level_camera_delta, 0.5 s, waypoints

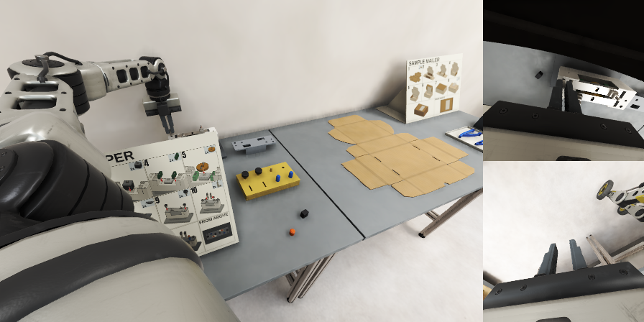R 593 277 -206, 0 100 0, -100 0 6, 24. L -263 376 604, 0 100 -1, 94 0 35, 7. Base. Head 46 41. Camera 509, 0 66 75, 100 0 0

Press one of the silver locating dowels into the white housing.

R500500500 L500503500499500500494 E500500
